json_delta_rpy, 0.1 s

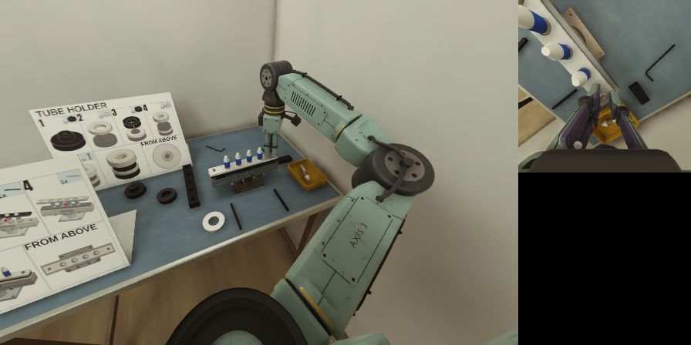R 723 -212 121, 0 0 -100, 86 -52 0, 15. Base. Head -16 43. Camera 235 -23 493, 70 -20 -68, -28 -96 0

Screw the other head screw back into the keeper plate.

{"arm": {"position": {"x": 0.2, "y": 0.3, "z": 0.1}, "rotation": {"roll": -0.2, "pitch": 0.1, "yaw": 12.6}}}
